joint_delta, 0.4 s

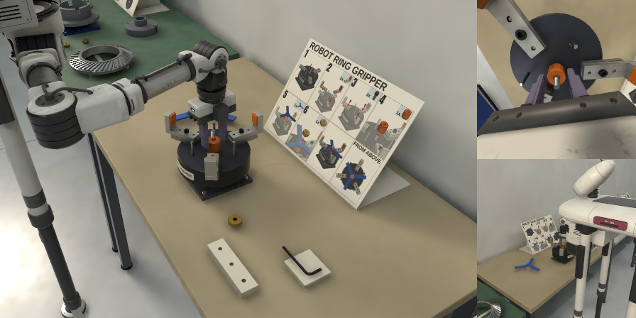R joints 103 91 -86 117 93 -93 98, 552 -303 122, 0 -1 -100, 99 12 0, 42. Torso joints 685. Base. Camera 102 -1162 796, 41 68 -61, 86 -52 1

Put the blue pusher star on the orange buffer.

R460536565509563462409500 B500500500
